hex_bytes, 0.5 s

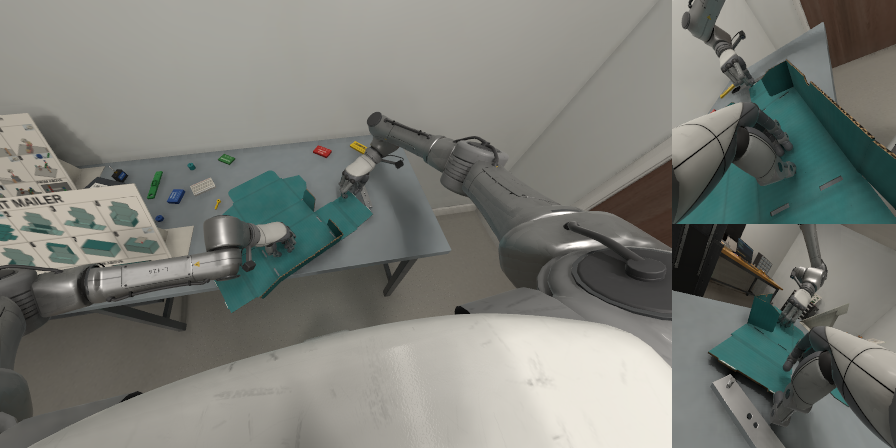R 50 656 535, -25 95 -19, -75 -32 -57, 21, tips 15 23 123, 18 72 124, 7 47 81, -11 43 71. L -168 664 317, -1 100 -1, -77 -1 -64, 17, tips 16 -33 135, 25 -66 136, 6 -67 135, -12 -67 131. Base. Head -13 58. Camera 682, 0 85 53, 100 0 0

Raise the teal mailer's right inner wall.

8059D76F19707ED7F7F9D8028427E38008008008008008008008008008057FF7FD800800800FAC7FF7F3807800800800800800800800800800800800800800800
